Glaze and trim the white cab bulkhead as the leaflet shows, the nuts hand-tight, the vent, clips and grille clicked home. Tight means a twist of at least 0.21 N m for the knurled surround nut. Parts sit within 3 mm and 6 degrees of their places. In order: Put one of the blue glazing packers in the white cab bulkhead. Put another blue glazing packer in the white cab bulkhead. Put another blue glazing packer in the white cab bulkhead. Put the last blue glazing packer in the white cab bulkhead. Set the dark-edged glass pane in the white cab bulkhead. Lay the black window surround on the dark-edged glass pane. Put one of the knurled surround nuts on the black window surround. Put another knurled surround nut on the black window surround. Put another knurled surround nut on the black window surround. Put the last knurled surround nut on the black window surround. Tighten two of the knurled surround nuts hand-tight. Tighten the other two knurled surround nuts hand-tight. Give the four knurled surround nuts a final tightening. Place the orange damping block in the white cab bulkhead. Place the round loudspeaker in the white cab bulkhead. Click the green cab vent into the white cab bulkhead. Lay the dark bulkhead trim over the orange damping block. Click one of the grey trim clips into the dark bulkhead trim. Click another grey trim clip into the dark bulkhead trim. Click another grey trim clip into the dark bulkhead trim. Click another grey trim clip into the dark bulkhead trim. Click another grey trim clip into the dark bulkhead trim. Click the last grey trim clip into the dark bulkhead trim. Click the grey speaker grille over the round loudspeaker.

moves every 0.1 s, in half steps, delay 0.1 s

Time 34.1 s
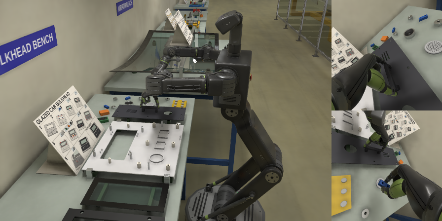C526 R484676712500600500426500432003t516534624i516559626m506545562r490543556l478542551e567638762 L469691662500600500599500486063t515507624i515403626m506455563r490457556l478458551e484627583

L503506497
L503506497
Lt502472503
hold
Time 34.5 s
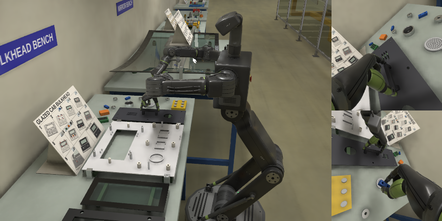C526 R484676712500600500426500432003t516534624i516559626m506545562r490543556l478542551e567639762 L470694661500600500599500486063t515507624i515403626m506455563r490457556l478458551e484629583

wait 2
Rt502525490
R501498496
R500498494
hold
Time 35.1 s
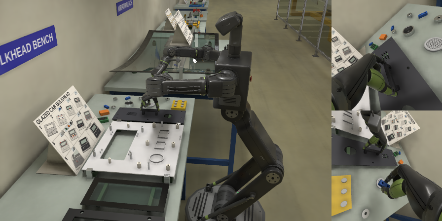C526 R484677712500600500426500432003t516534624i516559626m506545562r490543556l478542551e567639762 L470694661500600500599500486063t515507624i515403626m506455563r490457556l478458551e484629583

hold
hold
L501496498
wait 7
L503498497t501480503i500518502
L501500496t500494501i500505501
L502500494t500501500i500499500
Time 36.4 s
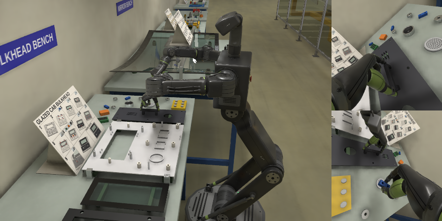C526 R484677712500600500426500432003t516534624i516559626m506545562r490543556l478542551e567639762 L470694661500600500599500486064t515507624i515402626m506455563r490457556l478458551e484629583

Lt500503499i500497499
Lt500504499i500497499
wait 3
Li500498499
hold
R498494499 L501498498i500497499
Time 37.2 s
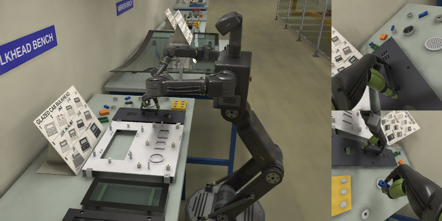C526 R484677712500600500426500432003t516534624i516559626m506545562r490543556l478542551e567639762 L470694661500600500599500486070t515512623i516400625m506455563r490457556l478458551e484629582

R483486501 L501494498
R469478502500504500500 L501484498
R475484502500516500500 L500464497
R486492501500528500500 L501442496m500501503r500502502l500501502
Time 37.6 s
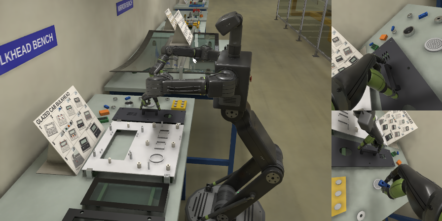C526 R479674712500600500424500435003t516534624i516559626m506545562r490543556l478542551e564639761 L470692661500600500599500486070t515512623i516399625m506455563r490457556l478458551e484628582

R493496499500534500500 L504418495i500497499m500501507r500501504l500501503
R491496498502536501500 L504404493i500496499m500502507r500503505l501502506e505444491
R489496498502536501500 L502396489m500500506r500501506l500501504
R486496498500534500500 L500396479m500500505r500500504l500500503
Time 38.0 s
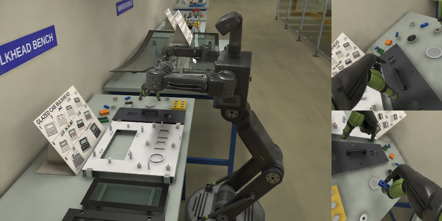C526 R477674713500600500410500456003t516534624i516559626m506545562r490543556l478542551e563638761 L470674660500600501599501486071t515512623i516396624m506457570r490460560l478460555e484619580

R487498500500534500500 L500418448500504500500r500499503l500500502
R487498500500536500500 L499446415500508500500i500499500r500500502
R486496498502536501500 L499472394500508500500r500500502l501500501e524492392
R484496500503534500500 L499490391498508499500l501500501
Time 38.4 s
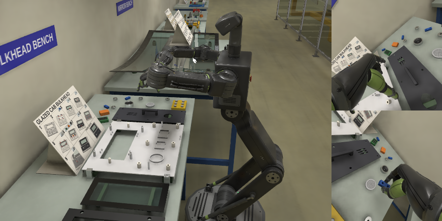C526 R473674714500600499402500482003t516534624i516559626m506545562r490543556l478542551e561638760 L469659647499600501598501482072t515513623i516395624m506457574r490459565l478460558e487611568

R483496501500536500500 L498496392498508499500r500500501
R480498504500536500500 L498500395500510500500
R480498504500534500500e469492484 L499502394500510500500l500501501
R480498501500536500500 L499502388500508500500
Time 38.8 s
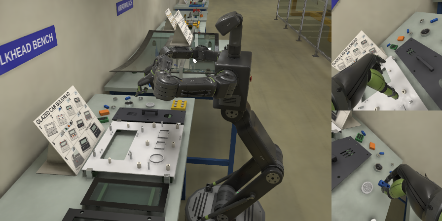C526 R469673714500600499400500508003t516534624i516559626m506545562r490543556l478542551e556637757 L469659624499600501597501475071t515513623i516396624m506457574r490459566l479460559e496614543

R480498501502536501500t501525491i505473488 L499500388500508500500e583522403
R480498501502534501500 L500498389498508499500
R479498503500534500500 L503498392498508499500
R479500506500536500500t503526490 L503500395500508500500
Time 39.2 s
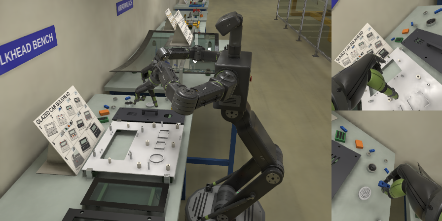C526 R464673715500600500406500534003t514534625i516558626m506545562r490543556l478542551e550636753 L468659599500600500595500470071t515513623i516396624m506457574r490460566l479461560e514620521

R481500507500536500500 L501500395500508500500
R482498506501536498500 L498498392499508502500
R482496506501534498500 L499496394499510502500
R480498504502534501500t505527489i504475488 L501496395498510499500
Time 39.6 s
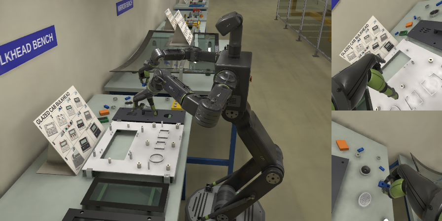C526 R459673716500600500419501559003t513533625i516558626m506545562r490543556l478542551e542637748 L468659575499600501593501464071t515513623i516396624m506457574r490460566l479461560e535627508

R483498504502534501500 L499496397498508499500
R486500504500536500500 L500498402500508500500
R490500505500536500500e471492470 L501510425499508502500e541518495
R492506503500532500500t506526490 L502518449
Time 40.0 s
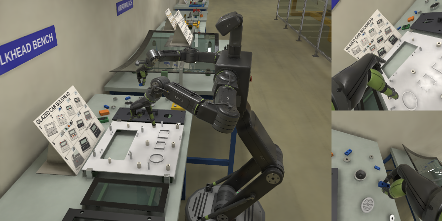C526 R456674716500600500438500578002t513534624i518558626m506545562r490543556l478542551e535636741 L467659553500600501591501458071t515513623i516396624m506457574r490460566l479461560e550630504

R489522504500520500500 L502510476
R488538505
R493526505
hold
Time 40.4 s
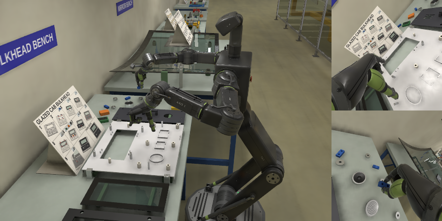C526 R453679717501600500448501585003t514534625i518558626m506545562r490543556l478542551e531638736 L467662548499600500590501456071t515513623i516396624m506457574r490460566l479461560e554632504

Rt507526489
hold
hold
hold
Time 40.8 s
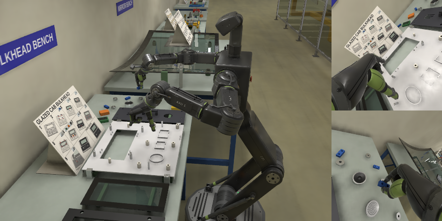C526 R453679717500600500448500585003t516534625i518558626m506545562r490543556l478542551e531638736 L467662548499600500590501456071t515513623i516396624m506457574r490460566l479461560e554632504

R502498504
R503498505
hold
R503498503
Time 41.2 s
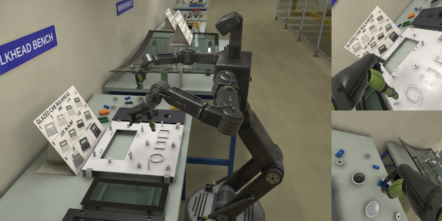C526 R453679717500600500448500585003t517534625i518558626m506545562r490543556l478542551e531638736 L467662548499600500590501457071t515513623i516396624m506457574r490460566l479461560e554632504

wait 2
B501501503
B502502511
B504503521
B505505532
